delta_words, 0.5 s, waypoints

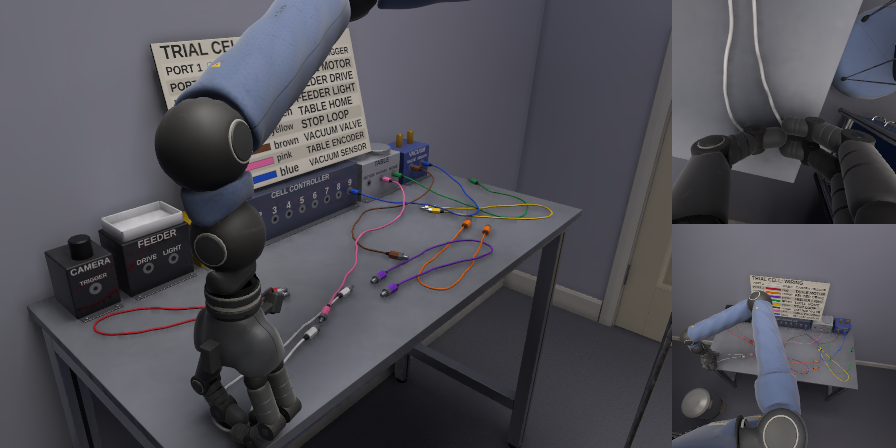R -110 497 490, 0 100 1, 85 1 -52, 0, tips 0 -8 159, 15 6 161, -15 5 160. Camera 505, 0 41 91, 100 0 0

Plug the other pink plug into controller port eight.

R left 2 down 5 near 9 ccw 3t500507496i500496497m500496498
